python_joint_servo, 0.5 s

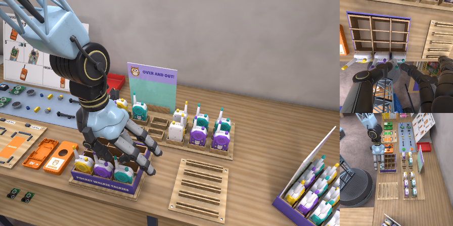R joints -44 35 -23 125 16 23 72, 541 187 143, 4 -11 -99, 47 -88 12, 18, tips 0 -22 176, 30 111 167, 0 20 178, -30 110 168. Torso joints 604. Camera 341 -167 650, 57 48 -67, 66 -75 3
arm.servo_j([-0.776, 0.618, -0.401, 2.189, 0.281, 0.400, 1.264])
arm.gripper.move(0.018)
arm.move_thumb(0.000, -0.022, 0.176)
arm.move_index(0.030, 0.111, 0.167)
arm.move_middle(0.000, 0.020, 0.178)
arm.move_ring(-0.030, 0.110, 0.168)
torso.move(0.604)

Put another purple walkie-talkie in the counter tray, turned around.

arm.servo_j([-0.763, 0.539, -0.364, 2.157, 0.154, 0.452, 1.075])
arm.gripper.move(0.019)
arm.move_index(0.030, 0.124, 0.158)
arm.move_ring(-0.030, 0.124, 0.158)
